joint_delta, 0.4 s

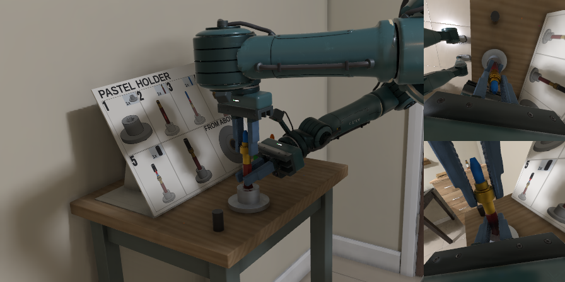R joints 35 39 -71 105 -146 8 12, 454 21 66, 48 84 -26, 87 -50 0, 17. L joints 89 17 -95 91 -91 85 147, 451 15 131, 0 0 -100, 95 -31 0, 26. Torso joints 399. Base. Camera 29 966 484, 44 -84 -31, -89 -45 -6

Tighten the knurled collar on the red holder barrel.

R501500499500501500500494 L498502500505498499114497 B500500500
